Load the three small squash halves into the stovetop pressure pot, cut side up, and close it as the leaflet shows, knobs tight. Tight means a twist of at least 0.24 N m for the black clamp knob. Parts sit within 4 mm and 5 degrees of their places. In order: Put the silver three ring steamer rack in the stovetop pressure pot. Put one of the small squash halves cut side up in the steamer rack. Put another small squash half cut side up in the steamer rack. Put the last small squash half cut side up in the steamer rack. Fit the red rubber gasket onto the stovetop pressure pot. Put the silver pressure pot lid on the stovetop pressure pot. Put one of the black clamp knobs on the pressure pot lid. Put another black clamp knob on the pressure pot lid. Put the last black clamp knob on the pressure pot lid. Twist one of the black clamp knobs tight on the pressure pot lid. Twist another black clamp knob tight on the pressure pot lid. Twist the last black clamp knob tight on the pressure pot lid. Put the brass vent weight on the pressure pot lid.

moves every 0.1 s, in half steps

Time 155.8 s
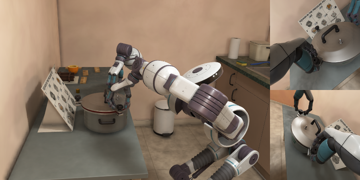C521 R474645659499600501446500416040t521528653i534588654m509588654e527652767 L484645585501600501600499495040t521472654i534412655m509412655e571596486

R498500501499408498500 L500502500496406502500e411524559
R497502499501408497500t500502500i500499500m500498500e503406488 L498502501497406499500t500495500i500504500m500503500e410522567
R497500499501406497500t500506500i500495500m500494500 L498502501497404499500t500491500i500507500m500507500
R499500498501410497500t500509500i500492500m500491500 L500500500496410500500t500488500i500510500m500510500
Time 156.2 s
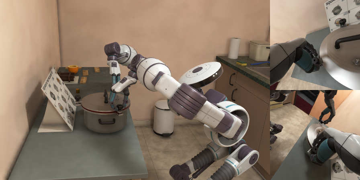C521 R473645659499600501519501402036t521530653i534586654m509586654e528635764 L484645585500600502575498566035t520470654i534415655m509415655e554598498

R500500500499444498500t500511500i500489500m500490500 L503500501496442500500t501498500i500506500m500511500
R499502498499486498500t500500501i499499500m500501500 L500502500496484500500t501500499i500507500m500506500
R500504500502536499500t501506498i499498499m500498498 L500502500497534499500t502491498i500504499m500503498
R501504502502576499500t501516495i498495498m500495497 L501502502499574498500t502479495i499506498m500505497e523536438
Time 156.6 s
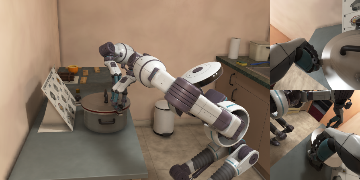C521 R473645659500600500533500406029t521533654i534583655m509582654e527630762 L484645585500600500565500576028t521469654i534422655m509421656e552596503

R501502502502592499500t502521493i498491497m500490496 L501502502500592500500t503471492i498509496m499509495
R500500500500594500500 L500500500500594500500t502472491i498511496m499511495e530564415
R499500498500596500500t503520494i499488497m499488496 L499500498503594501500t502474492i498512496m499512495
R500500500500598500500 L499500498503596501500e525580423
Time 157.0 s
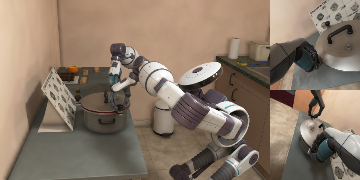C521 R473646659501600500467501406026t521536652i534582654m509581654e528650767 L485645586500600499598500519025t521465653i534421655m508419655e558609487

R501498497501596502500t502521494 L499500498503596501500m500512495
R502498499501594502500 L497500499502596499500
R500500500501594502500 L497498499504594498500e493584468
R500500500501594502500 L497498499504592498500
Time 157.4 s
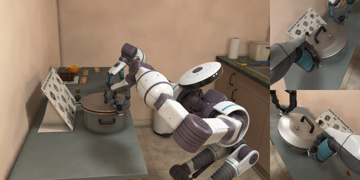C521 R474646659501600499414501449025t521535653i534581654m508579653e529648767 L485645586500600498587499451025t521465654i534421655m508419655e559626477

R499498498503594501500m500492497e542354491 L497498499504592498500
R497498499503594501500 L498498501504594498500
R497498499503592501500 L498498501502594499500e447562532
R496500502501592502500 L498498501501594497500
